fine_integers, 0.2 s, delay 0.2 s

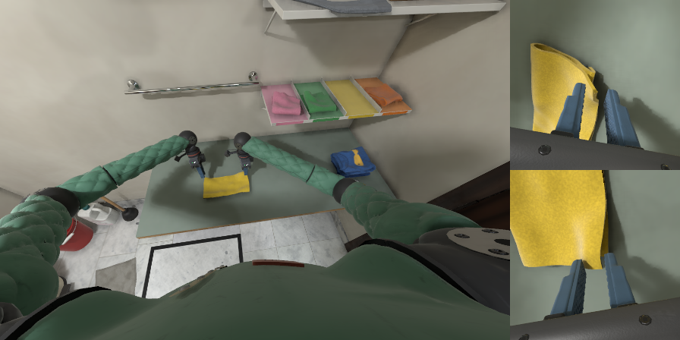R 682 -39 818, -13 0 -99, 99 8 -13, 22. L 695 197 818, -41 -13 -90, 91 2 -41, 22. Base. Head -9 54. Camera 138 -9 1603, 57 -9 -82, -15 -99 0
68239,-3902,81785,-20605,-22357,1348,2235,69530,19653,81841,-19790,-20874,5708,2244,0,0,0,-1506,9494

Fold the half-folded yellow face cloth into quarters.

68364,-3816,82879,-17918,-25142,339,2235,70579,21440,84146,-18864,-22871,4398,2244,-11,-4,-1,-1516,9474
